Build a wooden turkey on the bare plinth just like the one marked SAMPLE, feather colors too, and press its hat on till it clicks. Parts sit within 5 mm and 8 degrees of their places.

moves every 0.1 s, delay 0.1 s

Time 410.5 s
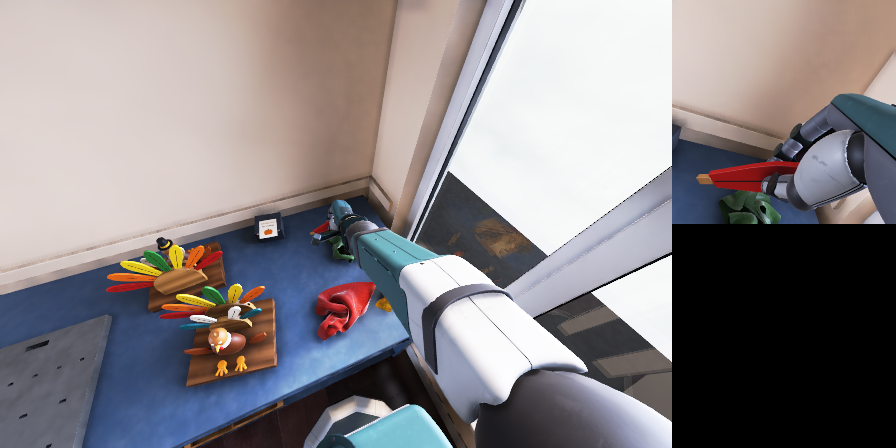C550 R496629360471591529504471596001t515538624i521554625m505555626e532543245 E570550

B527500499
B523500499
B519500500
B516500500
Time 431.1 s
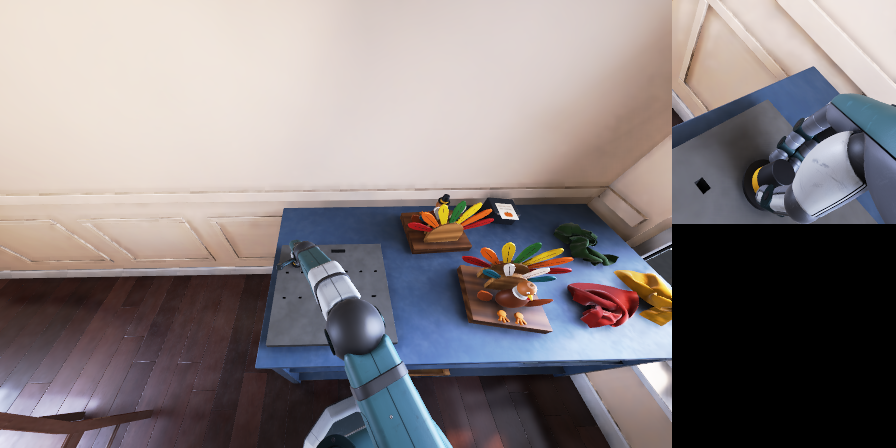C550 R461697372490599498471499596021t516528624i521564625m504564625e509596278 E570550

R546481491500506500500i499490497
R551482489499507500500t501513497i499491498
R551482489499507500500t501515496i499490497
R551484489500507500500t501517495i499488496m501494498
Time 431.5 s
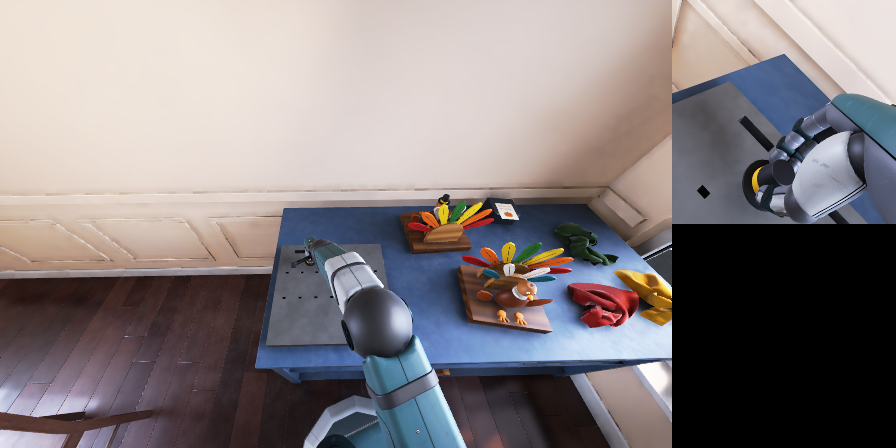C550 R479689368489599499480499598021t516528624i522564625m504563625e518580276 E570550

R553485489500508500500t501520494i499487496m501493498
R554486489499508500500
R555487489499508499500
R555488490499509499500t502519494m500493497
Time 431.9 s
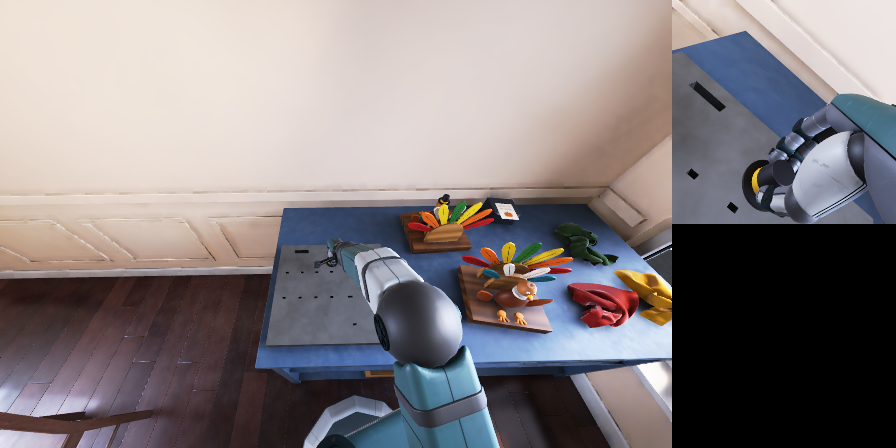C550 R501683363489599500492499600020t515528624i522563625m504563626e528569272 E570550

R555488491499509500500
R555488490500509500500
R555488488500509500500
R555487488499510500500
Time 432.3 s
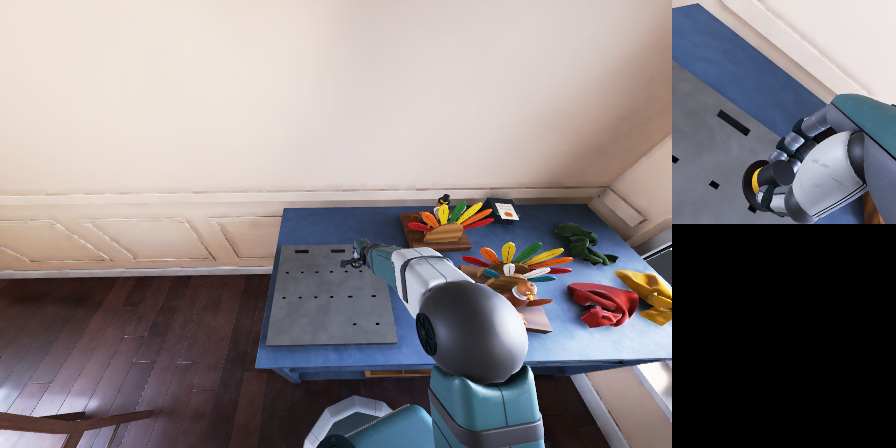C550 R524678358489599502506499600020t515528624i522563625m504563625e538561268 E570550

R556487490499510500500
R557488489500510500500
R557488487500510499500
R557488485499510499500
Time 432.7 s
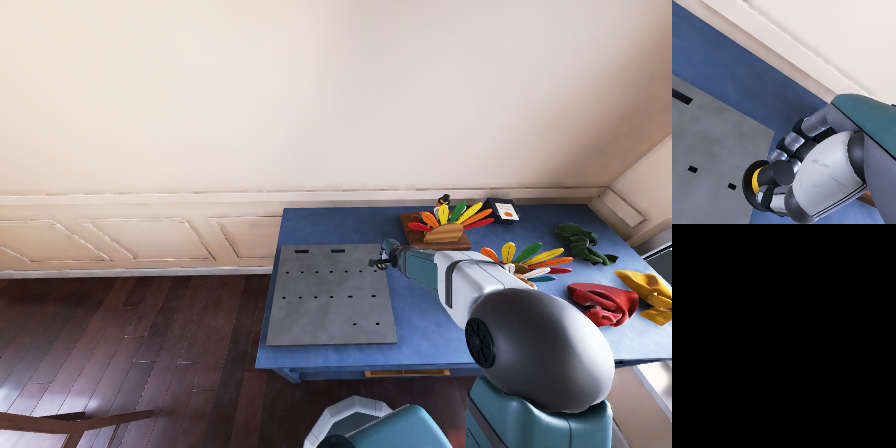C550 R547673354489599503521499598020t515528624i522563625m504563625e548556262 E570550

R558489485499511499500
R558488486500511500500
R557487487500511500500
R558487488500510499500
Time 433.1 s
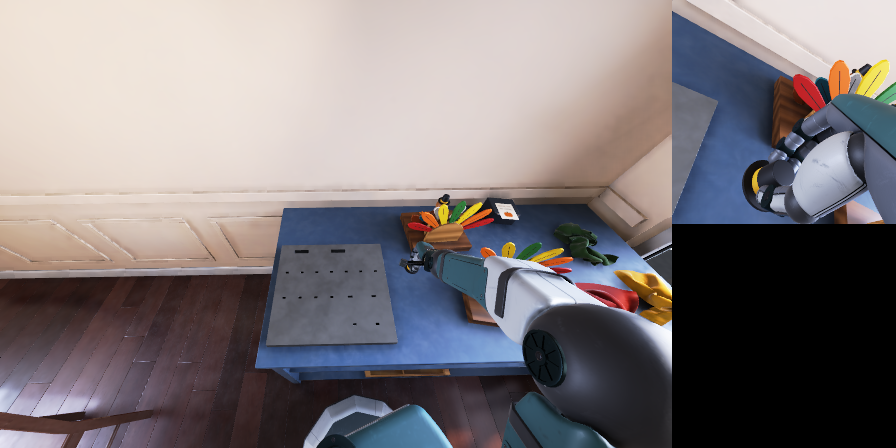C550 R571667348490599504536500593020t515528624i522563625m504563625e556552257 E570550

R559488489500510499500
R557489489500511500500
R555489489500510500500
R555487488500510500500
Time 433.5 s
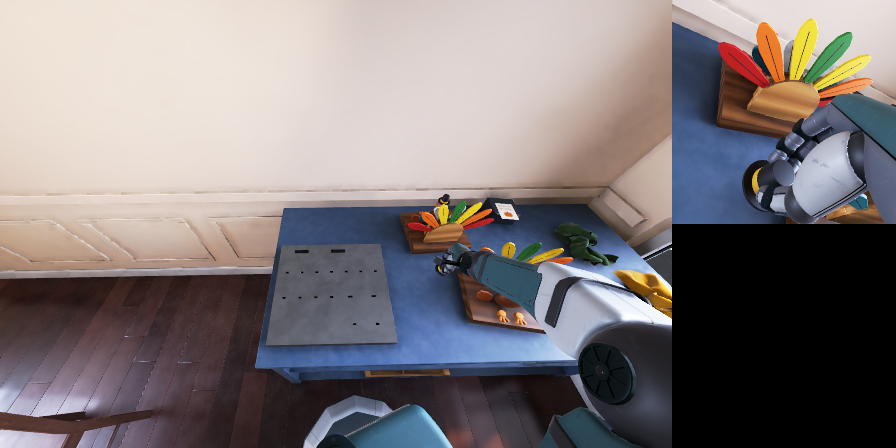C550 R595662343491599506551499586020t515528624i522563625m504563625e564551253 E570550

R555486487500510500500
R555488486500510500500t502516496i499489497m500494498
R555490485500509500500t502514496i499491497m500495498
R555493487500509499500
